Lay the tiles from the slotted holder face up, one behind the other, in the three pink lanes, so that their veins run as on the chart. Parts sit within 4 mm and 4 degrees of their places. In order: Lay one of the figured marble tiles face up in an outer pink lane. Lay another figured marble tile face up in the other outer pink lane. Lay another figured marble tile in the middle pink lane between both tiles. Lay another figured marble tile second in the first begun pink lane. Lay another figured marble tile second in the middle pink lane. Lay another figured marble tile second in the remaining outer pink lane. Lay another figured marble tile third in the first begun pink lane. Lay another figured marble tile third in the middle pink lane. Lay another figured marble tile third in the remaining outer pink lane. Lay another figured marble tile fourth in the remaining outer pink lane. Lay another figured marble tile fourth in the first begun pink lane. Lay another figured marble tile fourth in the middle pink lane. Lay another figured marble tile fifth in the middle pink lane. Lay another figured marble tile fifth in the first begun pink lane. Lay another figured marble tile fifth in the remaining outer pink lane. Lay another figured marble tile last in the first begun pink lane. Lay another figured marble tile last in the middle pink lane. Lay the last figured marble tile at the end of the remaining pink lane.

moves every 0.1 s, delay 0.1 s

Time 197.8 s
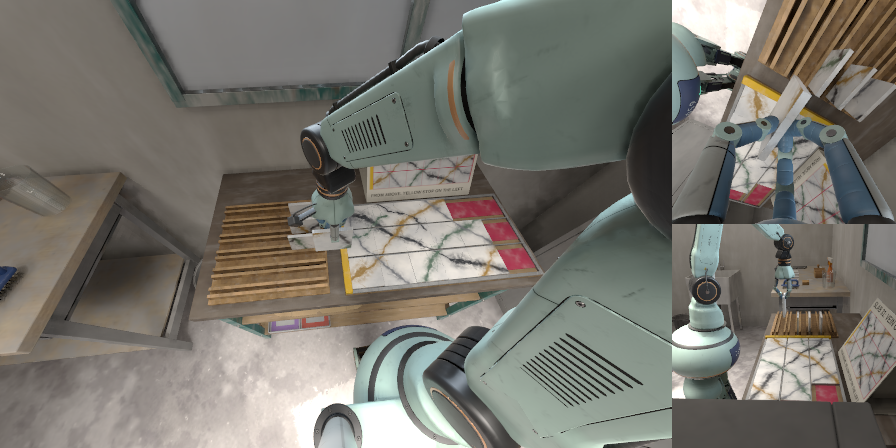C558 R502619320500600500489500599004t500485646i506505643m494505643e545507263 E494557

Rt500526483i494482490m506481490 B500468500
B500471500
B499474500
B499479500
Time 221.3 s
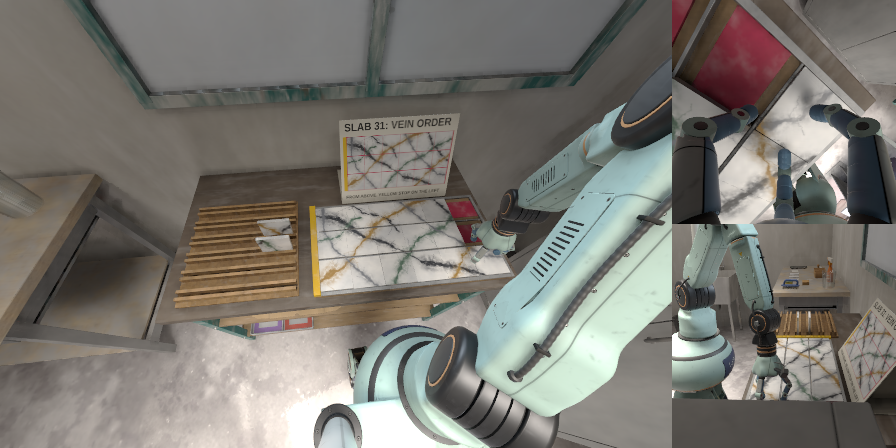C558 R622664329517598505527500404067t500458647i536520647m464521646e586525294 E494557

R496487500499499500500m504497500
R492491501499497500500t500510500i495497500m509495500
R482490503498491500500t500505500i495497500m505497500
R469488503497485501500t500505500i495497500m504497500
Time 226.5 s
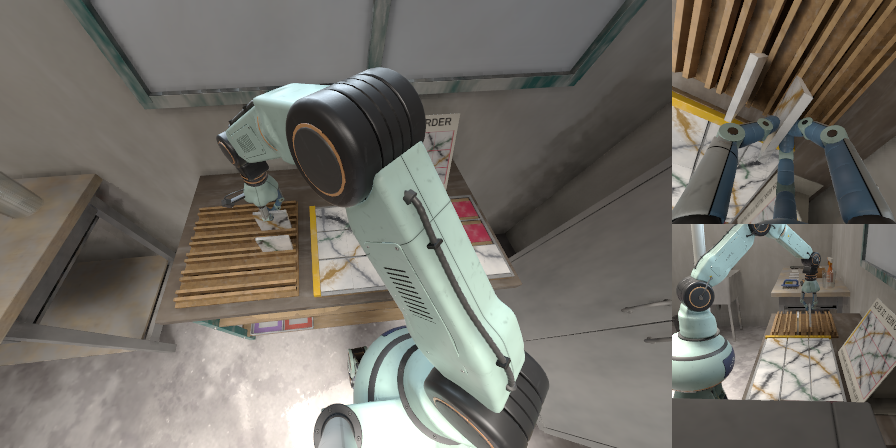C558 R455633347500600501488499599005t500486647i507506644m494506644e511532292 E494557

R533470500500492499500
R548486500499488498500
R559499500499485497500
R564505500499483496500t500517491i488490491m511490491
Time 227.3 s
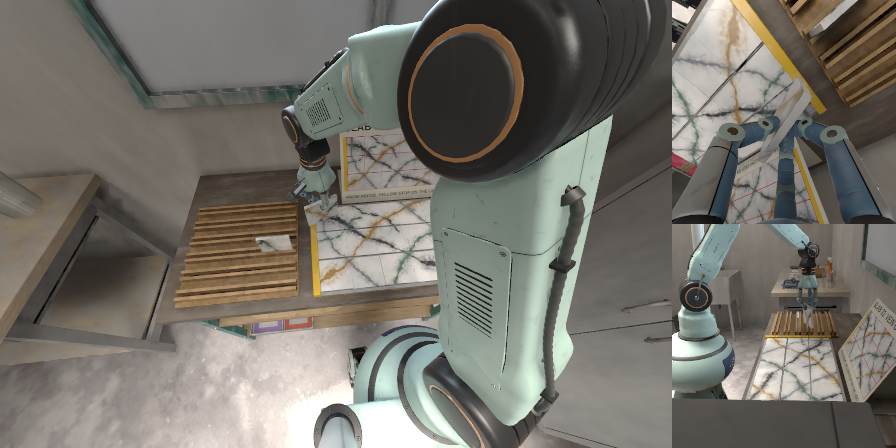C558 R500628348506600501450502586005t500486647i506507644m495507643e535517285 E494557

R566505500498483496500
R566504500499483496500
R565502501499484496500
R567503502498483496500
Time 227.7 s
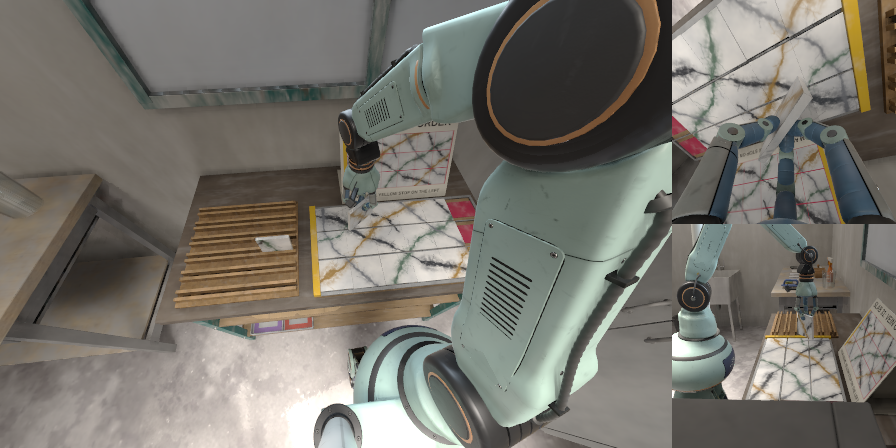C558 R532630348511599501427507568005t500486647i506507644m495507643e545513282 E494557

R567505503498483496500
R566506502498483496500
R566506501498483496500
R565506500498483496500
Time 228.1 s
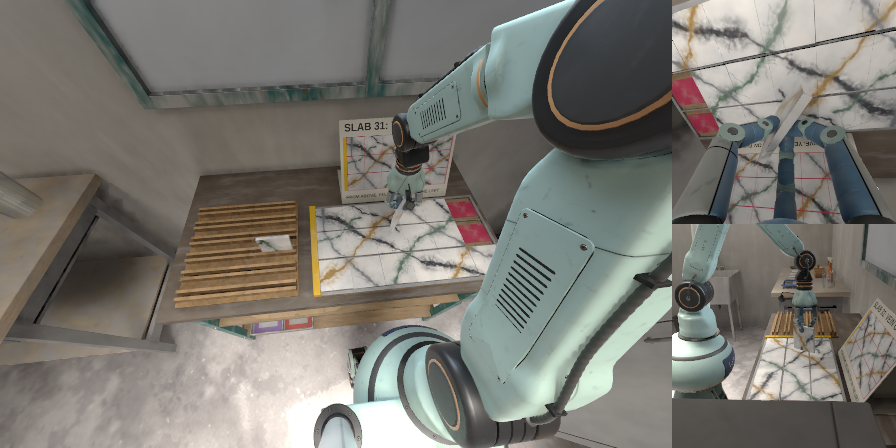C558 R558632349514599501414511550005t500486647i506507644m495507643e554513283 E494557

R568506500498483495500
R566507501497484495500
R565507502497484495500
R566507500497483496500
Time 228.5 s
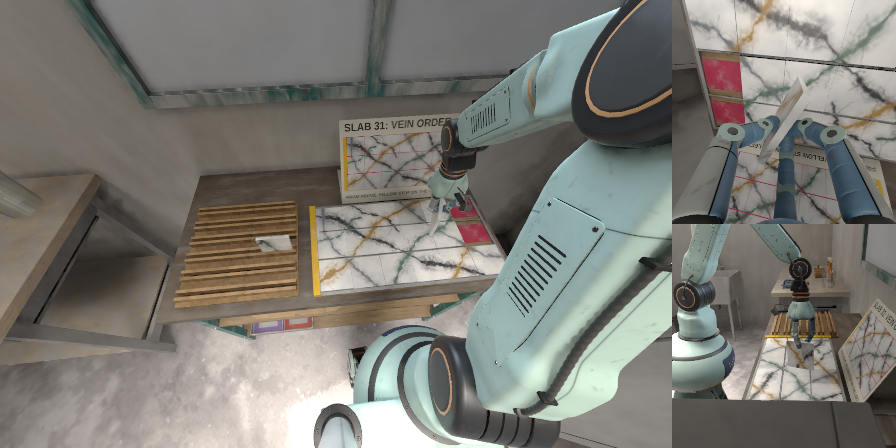C558 R587635349518598502405517526005t500486647i506507644m495507643e563515286 E494557

R566507499497483496500
R564508500497484495500
R560509502497485495500
R549511502498488497500
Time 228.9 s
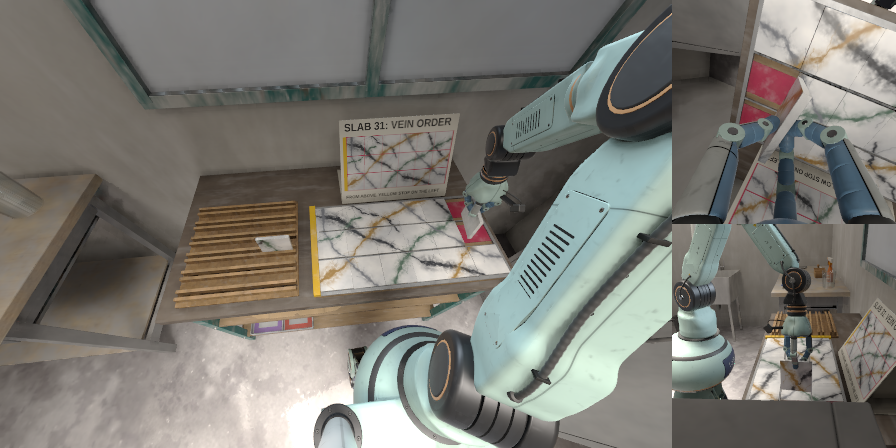C558 R618639349523597502403523498005t500486647i506507644m495507643e575520291 E494557

R536513502498491497500
R521512502499495498500
R509509501
R502505500
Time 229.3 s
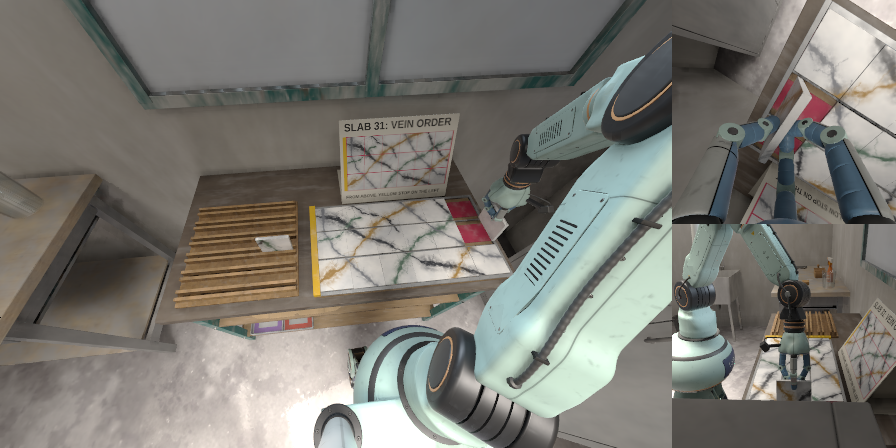C558 R629645350524597502404525490005t500486647i506507644m495507643e581524294 E494557

R500501500500500499500
hold
hold
R498503505496500500500
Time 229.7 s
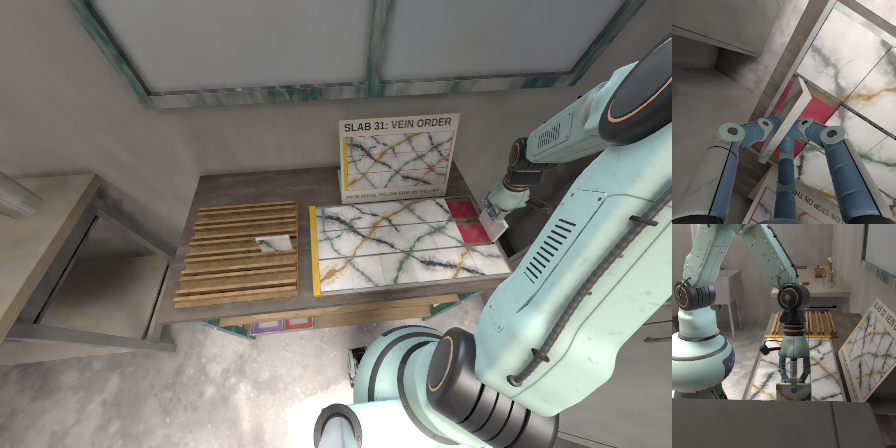C558 R629645350525597502404525490005t500486647i506507644m495507643e581524295 E494557

R497506508492500500500
R498508508493500500500
R499508505497500500500
R500506503
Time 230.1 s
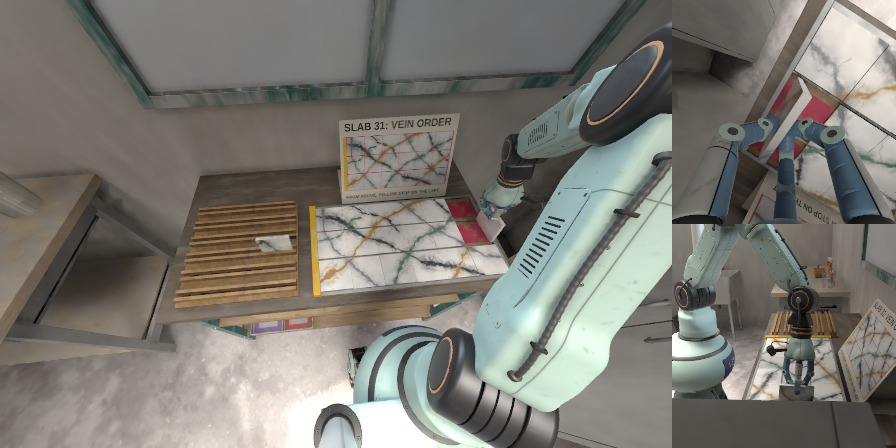C558 R628649352525597494404524487005t500486647i506507644m495507643e582529300 E494557

R500503503501500500500
R501503500505500500500
R501506495508500500500t500513493i490492493m508492494
R498506494506500498500t500505498i497497498m503497498
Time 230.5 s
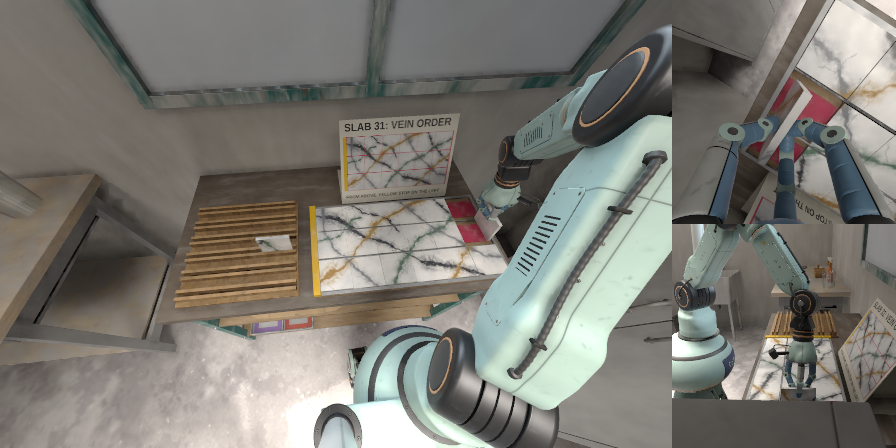C558 R628650352525597500404525489005t500486647i506507644m495507643e582528299 E494557

R495505498502500494500t500499500i501501500m499501500
R491507499500500489500t500497500i503502500m497502500
R489507498501500487500t500495500i504502500m496502500
R490504498t500483499i516507502m484507502
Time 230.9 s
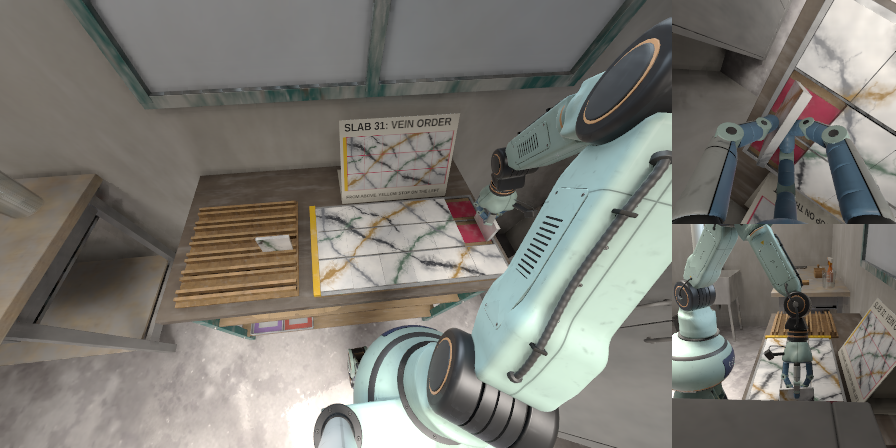C558 R625652351538592503408538490011t500483647i509509644m492509643e578527300 E494557

R492502498501500497500t500478499i524511502m476510503
R491504497t500483500i521509502
R490507496500499499500t500492500i514506501m486506501
R490511497i508503500m493503500
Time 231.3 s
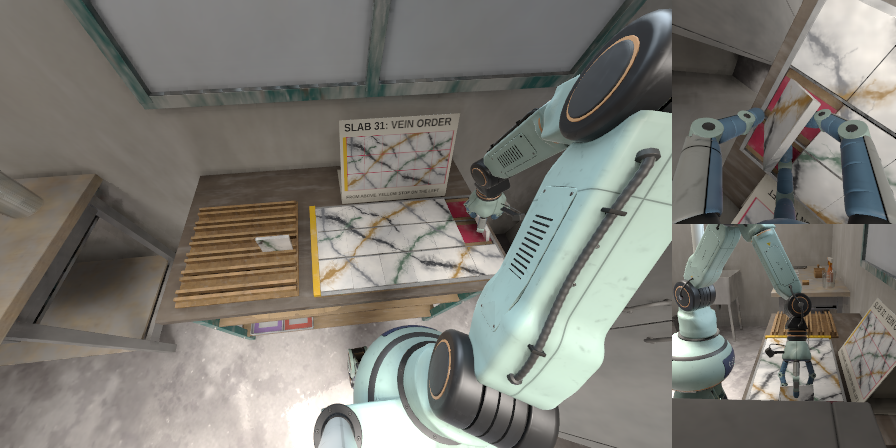C558 R622654350541591504409541490055t500463647i529519646m471518646e575527300 E494557

R491514497501500499500i505501500m496501500
R494516498i502500500m497500500
R495517499
R496515499i499499501
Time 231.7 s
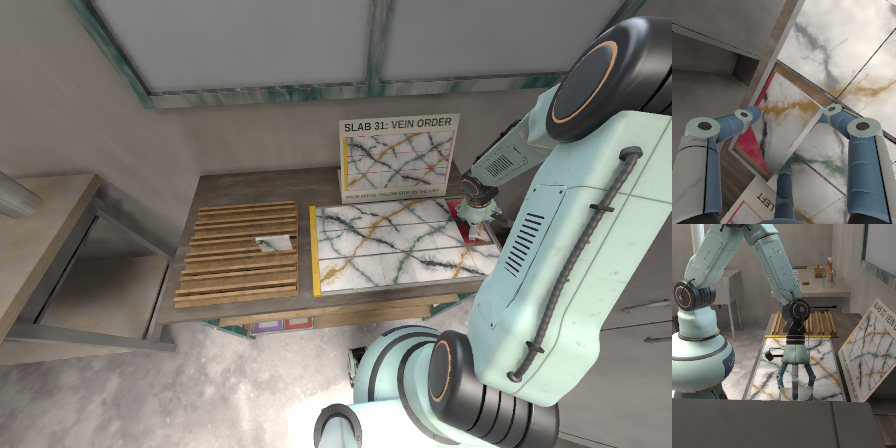C558 R619660349542591505410542490063t500462647i535521646m466520646e575530304 E494557

R497511499i498498500m499499501
R495507499
R493505499m500498501
R493502500i498498500m501499500
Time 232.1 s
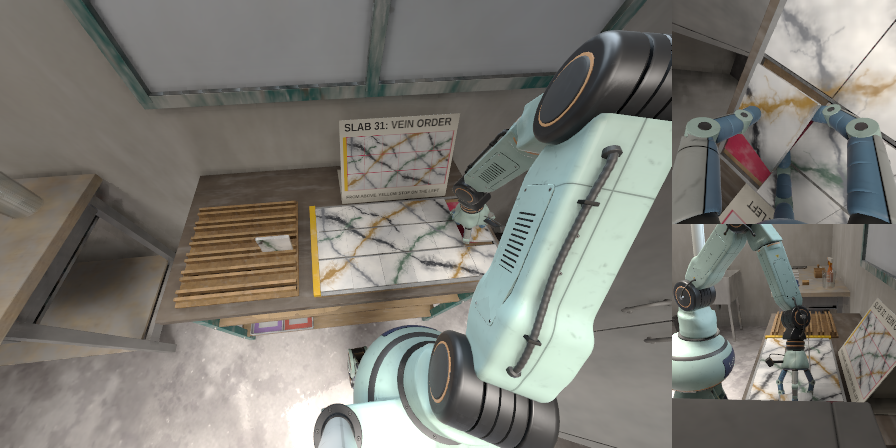C558 R616665349542591505410542490063t500462647i534520647m465520647e575532306 E494557

R493500500m502500500
R493500499
R493500499
R494500499i500501500
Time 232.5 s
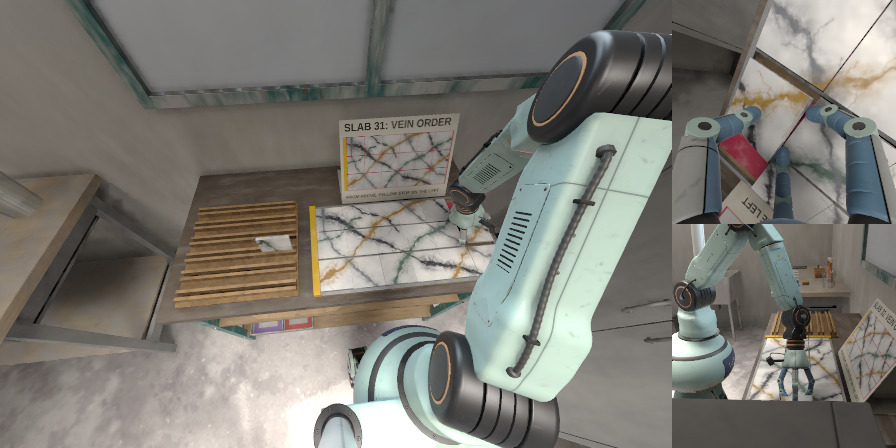C558 R613665349542591505410542490059t500462647i532518647m466518647e573531306 E494557

R495500499m501502500
R499500499
R503500500
R506500501m500501499
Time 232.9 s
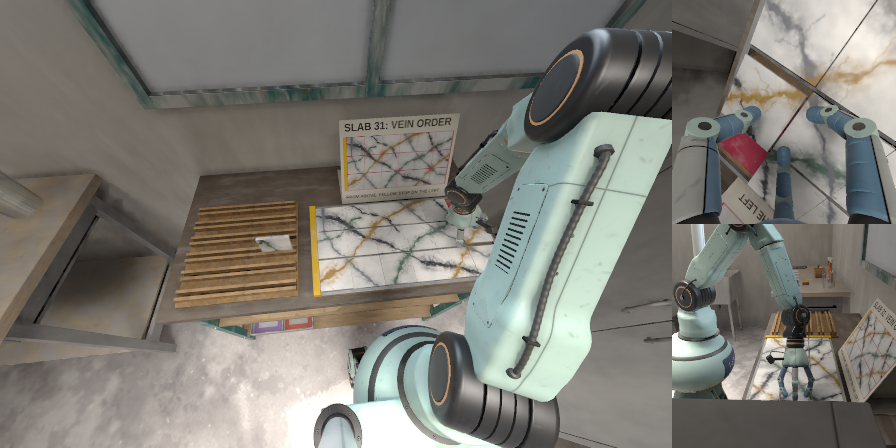C558 R612665348542591505410542490060t500462647i532519647m467519647e573531306 E494557

R506500501
R505500500m499500500
R504500501m500499500
R502500501
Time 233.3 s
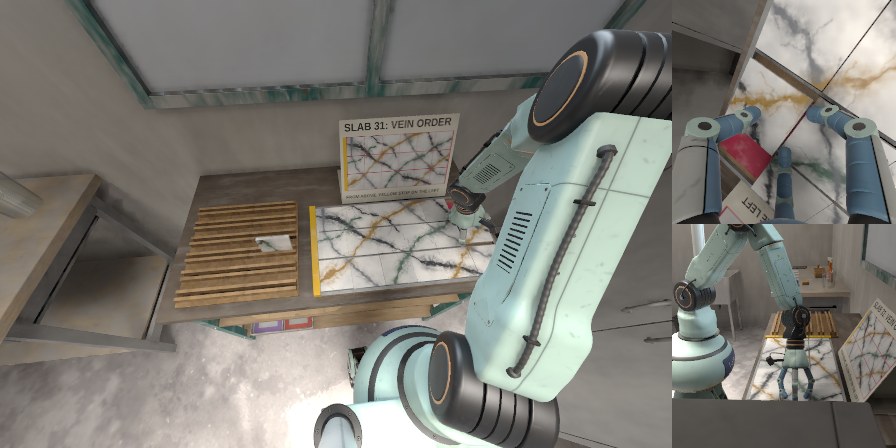C558 R615665348542591505410542490060t500462647i532519647m467520646e574532306 E494557

hold
hold
R497493500
R495487500499500501500t500501500i499499500
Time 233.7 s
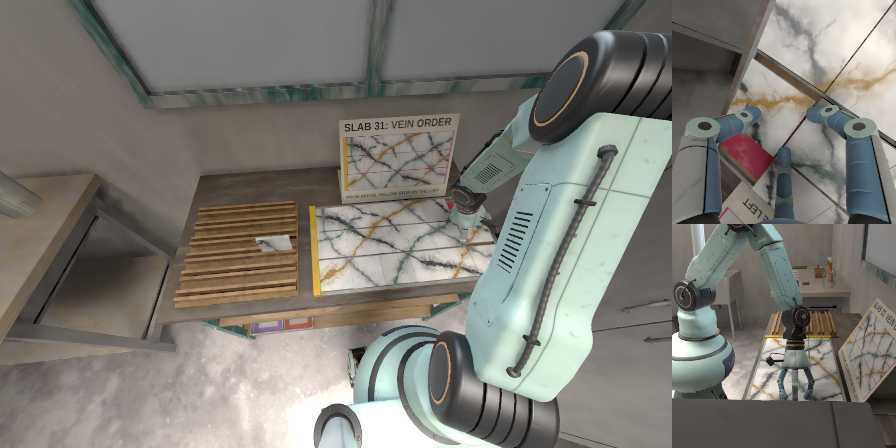C558 R614663349542591505410542490060t500462647i532519647m467519646e573531305 E494557

R500487503498501502500i500499500
R509491508495501504500i499499500
R521496518491502510500t500504499i495497499m505497499
R529499526487503515500t500503500i497499500m504498500
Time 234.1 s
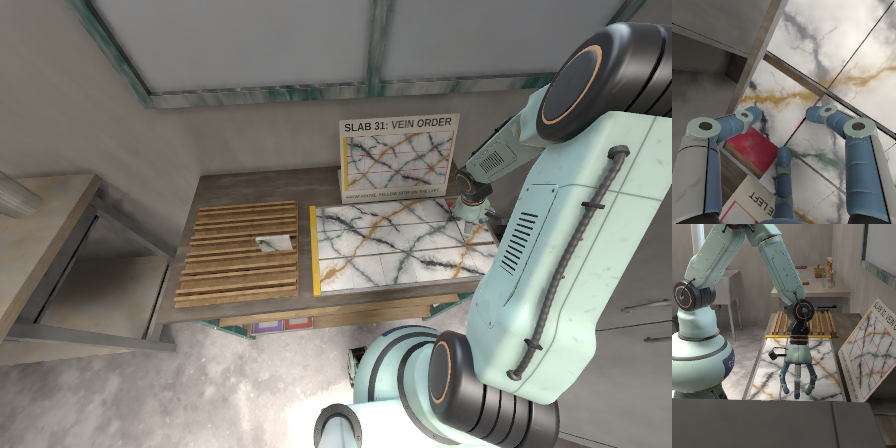C558 R620659354532594494406531489054t500465646i530517646m469518646e577532306 E494557

R529505527486502516500t500504499i495498499m504497499
R526513524488502514500t500509498i490494497m509495498
R518516515493501509500t500501500i501500500m500500501
R507513505t500498501m498501501
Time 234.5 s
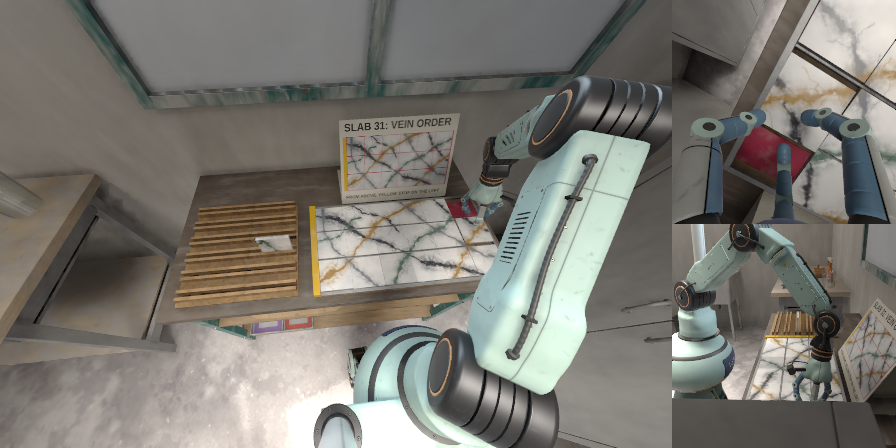C558 R628664361516597479402513488041t500471645i524514645m475515645e588548315 E494557

R501508496500500501500
R500503491500500500500
R501500490
R501500492
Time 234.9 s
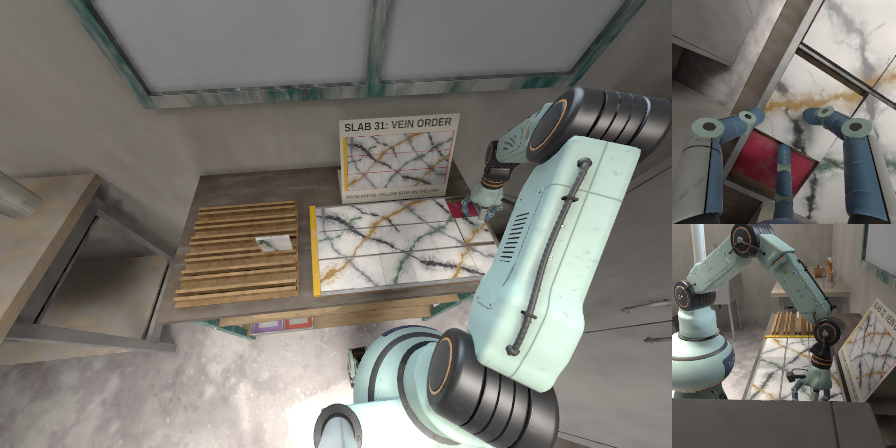C558 R629666358515597479402513488052t500466647i529516646m470517646e589548314 E494557

R500500494
R500500495
R500500496
hold
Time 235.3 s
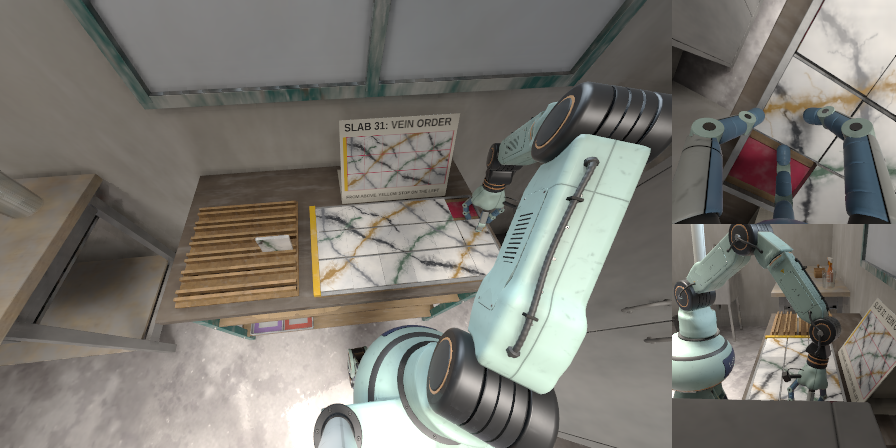C558 R629666357515597479402513488052t500466647i529517646m469517647e589546314 E494557

Rm502500500
R500500500
Rm503501500
R499496501
R498490502t500501500i499500500m503500500
R497487502t500503499i497499499m503498499
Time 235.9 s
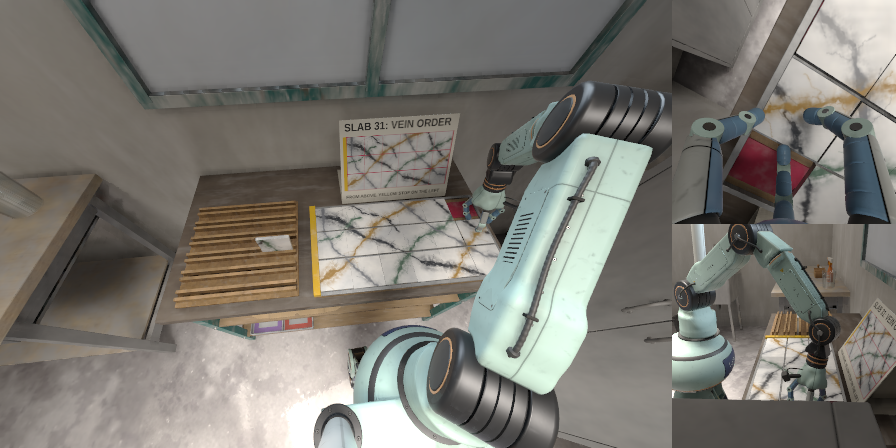C558 R628665357515597479402513488051t500466647i529517646m471518647e588545313 E494557

R495489501500501500500t500507498i492496498m507495498
R488490499501503500500t500512496i486492495m513491495
R477488497502506499500t500502500i498498500m503498500
R462487495502510499500t500504500i495497499m507496499
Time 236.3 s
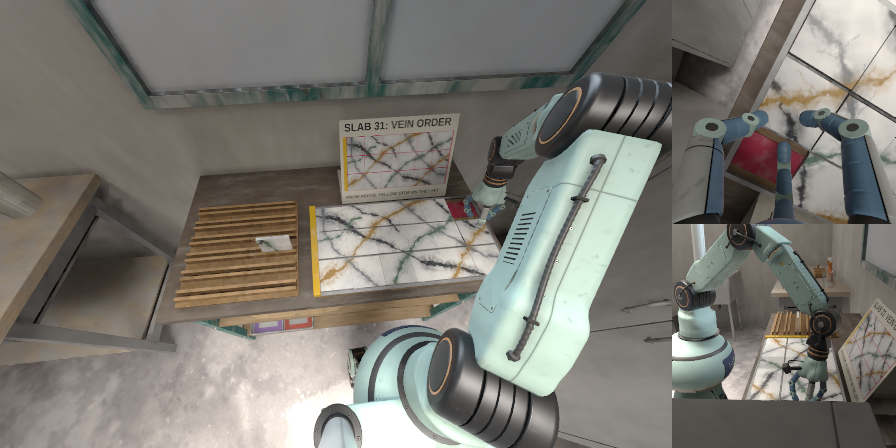C558 R624659357515597480401513491031t500476644i520512643m480511644e584540311 E494557

R449489492503513499500t500495503i506503503m495503503
R441491491504515499500t500497502
R438491490504516499500
R437493490504516499500m497502501
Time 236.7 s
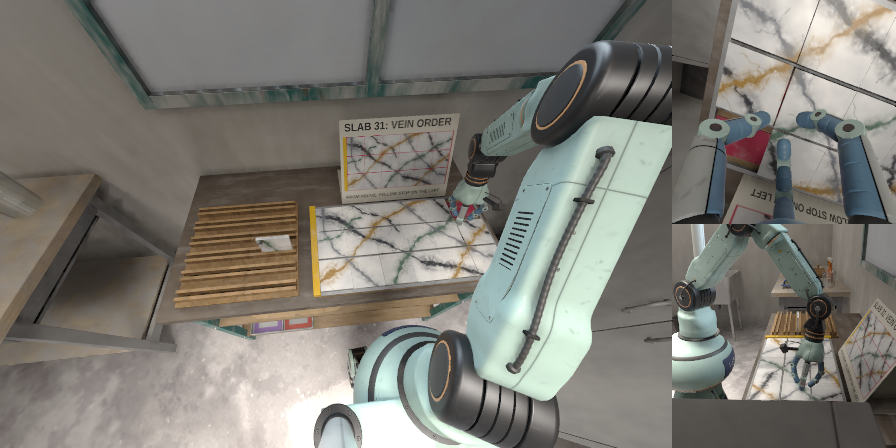C558 R598654353513598483402516515039t500472647i524514646m477513646e572531306 E494557

R435494490504517500500
R435493490504517500500
R437492492504517500500
R438493492504516500500
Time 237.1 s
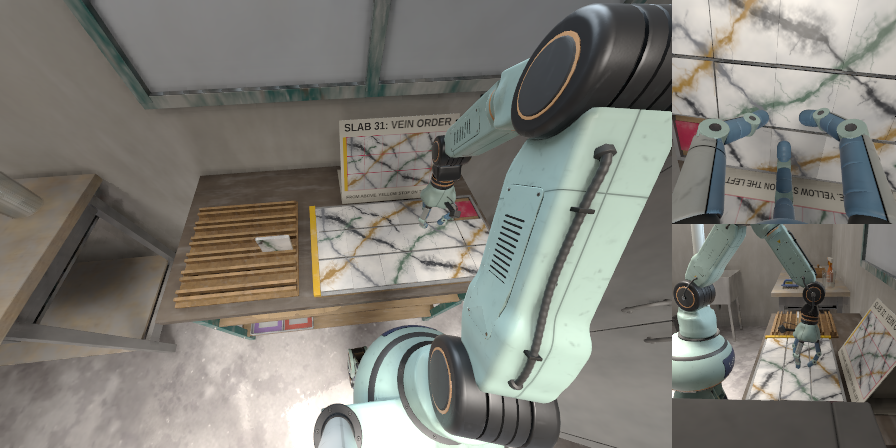C558 R574652349511598486408516537041t500472647i525514646m475514647e559524300 E494557

R437495491503517501500
R436495491503517501500
R434494491504517501500
R433493491504517501500
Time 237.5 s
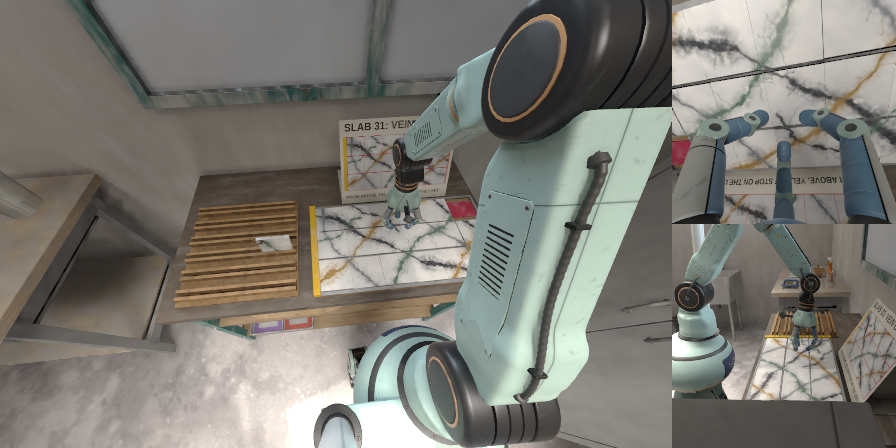C558 R542649344508599490422513562041t500472647i525514646m475514647e547521295 E494557

R434493491503517501500
R435494492503516502500
R435494492503517502500
R436494492503517502500
